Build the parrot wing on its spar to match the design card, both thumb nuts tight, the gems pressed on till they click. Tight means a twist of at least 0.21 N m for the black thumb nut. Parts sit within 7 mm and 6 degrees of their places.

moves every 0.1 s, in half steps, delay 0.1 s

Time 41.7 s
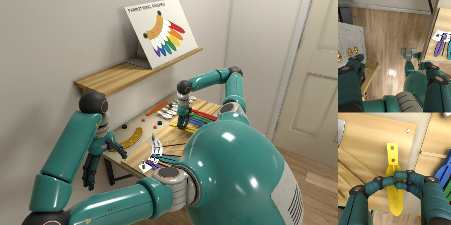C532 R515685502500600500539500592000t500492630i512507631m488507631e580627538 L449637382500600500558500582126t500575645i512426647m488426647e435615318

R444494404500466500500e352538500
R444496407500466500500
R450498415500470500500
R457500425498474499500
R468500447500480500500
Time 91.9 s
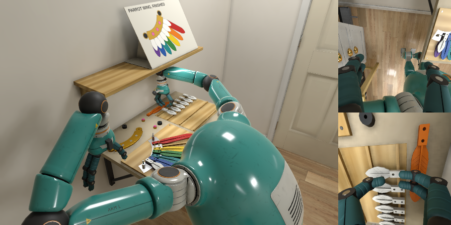C532 R493686561511599492421514560024t500474629i512516631m488514631e556638540 L449637382500600500558500582126t500575645i512426647m488426647e435614318

Rt500506500
Rt500506500
Rt500505500
Rt500501500
Rt500502498i500498499m500498499
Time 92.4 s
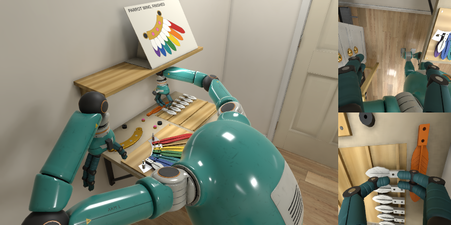C532 R493686561511599492421514560013t500483630i512513631m488513630e556638540 L449637382500600500558500582126t500575645i512426647m488426647e435614318

Rt500502500i500499500m500500501
Rt500503499i500498499m500499499
Rt500504499i500497499m500497499
Rt500501500i500501500m500501500
Rt500500501i500502501
Rm500502501
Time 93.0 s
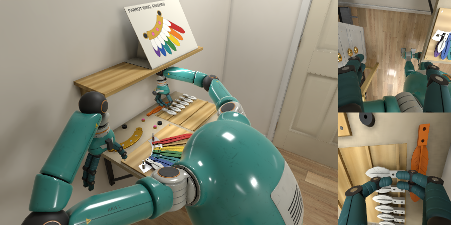C532 R493686561511599492421514560007t500487628i512511630m488511630e556638540 L449637382500600500558500582126t500575645i512426647m488426647e435614318

hold
hold
R492502501502500501500
R482506503502500504500
R467510507505500507500
R451514510508500509500
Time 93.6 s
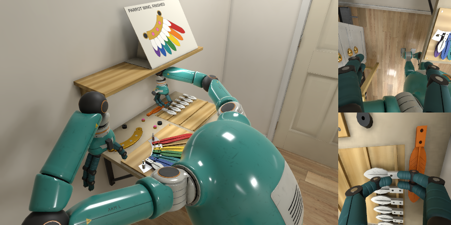C532 R491687561510599493421512560010t500486629i512513631m488513631e554639540 L449637382500600500558500582126t500575645i512426647m488426647e435614318

R446516510508500512500
R448516510508502512500
R461512507507502508500
R473508504503500505500
R488504503
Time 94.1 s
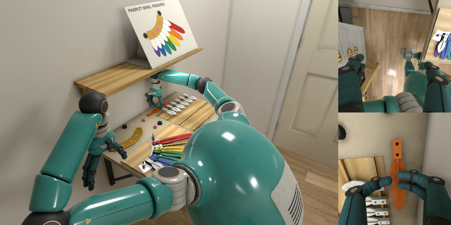C532 R479691563502600499421502561010t500486629i512513631m488513631e547641538 L449637382500600500558500582126t500575645i512426647m488426647e435614318

R497502500502500501500
R500500500
hold
hold
R500506500
R500512500
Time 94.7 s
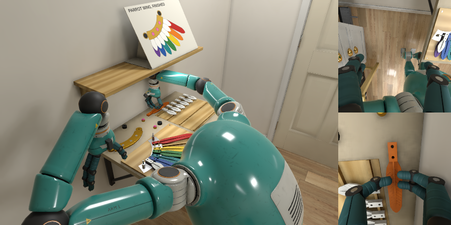C532 R476691564500600500421500561010t500486629i512513631m488513631e546641538 L449637382500600500558500582126t500575645i512426647m488426647e435614318

R500520500
R500522500
R500520500
R502512501
R500506500
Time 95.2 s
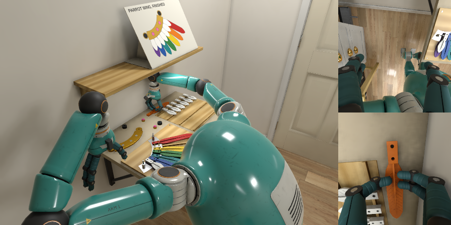C532 R476696564500600500421500561010t500486629i512513631m488513631e546643538 L449637382500600500558500582126t500575645i512426647m488426647e435614318

hold
hold
R500498500t500505500i500495500m500495500
R500494500
Ri500495500m500495500
Rt500504500i500495500m500495500
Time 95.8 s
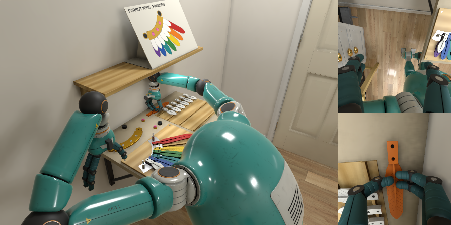C532 R477696564500600500421500561003t500490629i512510631m488510631e546643538 L449637382500600500558500582126t500575645i512426647m488426647e435614318

Ri500495500m500495500
Rt500499500i500499500m500499500
Rt500501498i500498498m500498498
Rt500504496i500496496m500496496
R500496500t500506496i500495497m500496497
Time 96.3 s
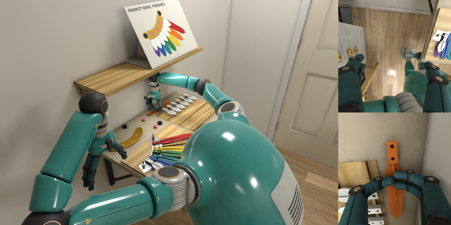C532 R477696564500600500421500561000t500491629i512506631m488506631e546643538 L449637382500600500558500582126t500575645i512426647m488426647e435614318

R500492500
R500484500t500507496m500495497
R501478498
R500478500
R500482500
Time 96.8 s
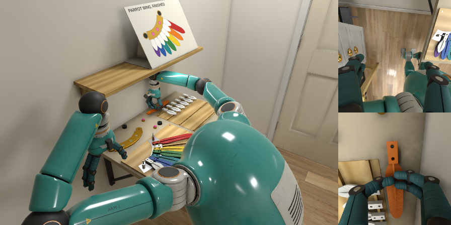C532 R477693564500600500421500561000t500492629i512507631m488507631e546642538 L449637382500600500558500582126t500575645i512426647m488426647e435614318

R500490500
hold
hold
R502498494500502500500
R504494483500506500500
R508488461500510500500
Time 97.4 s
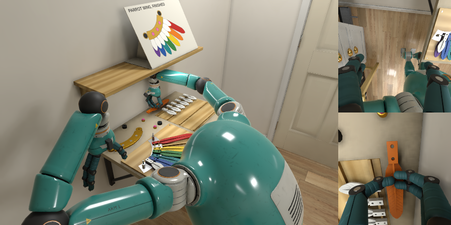C532 R477690563500600500421500562000t500492629i512507631m488507631e546641538 L449637382500600500558500582126t500575645i512426647m488426647e435614318

R514484437500514500500
R519482415498520499500
R520482401497524500500
R522484395497526500500
R524488393497526498500
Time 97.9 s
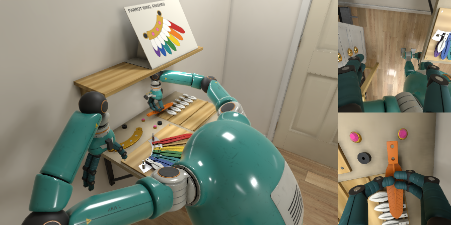C532 R480686546500600501432499573000t500492629i512507631m488507631e554640540 L449637382500600500558500582126t500575645i512426647m488426647e435614318

R524492393497526498500e512488502
R522492392497526500500e504492501
R524484393497526500500e491494498
R522478395497526498500e481494498
R521474397497526498500
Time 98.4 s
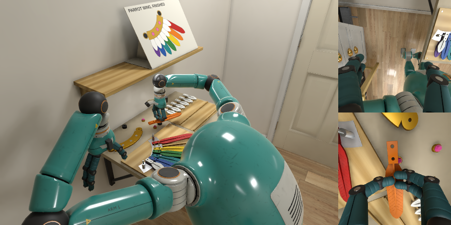C532 R486683520499600501449499586000t500492629i512507631m488507631e556638540 L449637382500600500558500582126t500575645i512426647m488426647e435615318

R521480397497526498500
R523490398498526499500
R521506399498524499500
R520520411498522499500
R515526427498518499500
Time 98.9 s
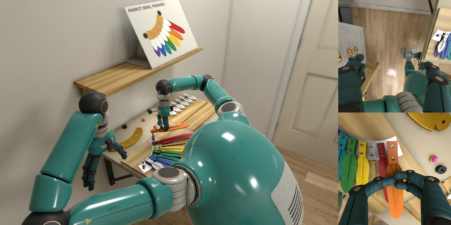C532 R492679490500600501473499596000t500492629i512507631m488507631e546637538 L449637382500600500558500582126t500575645i512426647m488426647e435615318

R510524449498512499500
R507518469497508500500
R503510487
hold
hold
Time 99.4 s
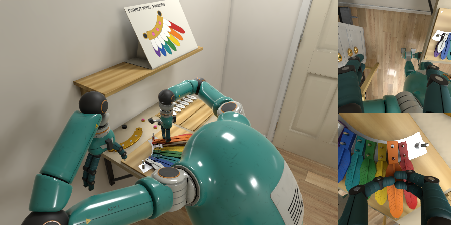C532 R495684478499600500483499599000t500492629i512507631m488507631e539640536 L449637382500600500558500582126t500575645i512426647m488426647e435615318

R502502501
R502504501
R503508500
R503510500
R502514501
R500516500
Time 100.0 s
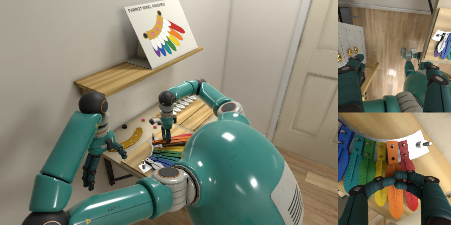C532 R495686478500600500483500599000t500492629i512507631m488507631e539641536 L449637382500600500558500582126t500575645i512426647m488426647e435615318

R500518500
R500520500
R500516500
R499510502
R500506500
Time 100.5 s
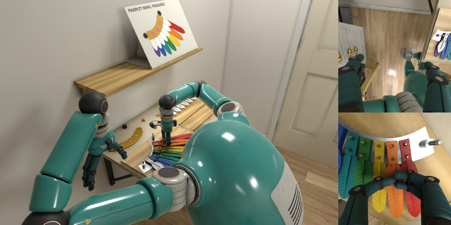C532 R495690478499600500483500599000t500492629i512507631m488507631e540644536 L449637382500600500558500582126t500575645i512426647m488426647e435615318

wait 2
Rt500504498i500498499m500497499
R500500500t500500501i500499500m500499500
Rt500498500i500502500m500502500
Rt500497500i500503500m500503500
R500498500t500495500i500506500m500505500
R500494503t500496500m500505500
R502488514500504500500i500504500
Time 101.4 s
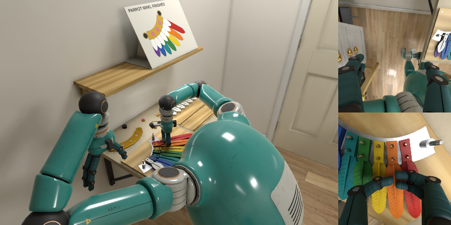C532 R495691478500600500483500599004t500489630i512509631m488509631e540644536 L449637382500600500558500582126t500575645i512426647m488426647e435615318

R502486530500508500500e528482510
R503490551500516500500e548476513
R502492571500522500500e566478517
R503496589500526500500
R506498599500530500500
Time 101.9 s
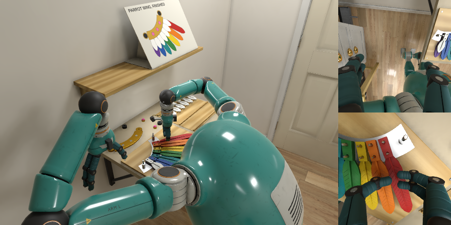C532 R496688488500600500494500600010t500486630i512513631m488513631e549640539 L449637382500600500558500582126t500575645i512426647m488426647e435614318

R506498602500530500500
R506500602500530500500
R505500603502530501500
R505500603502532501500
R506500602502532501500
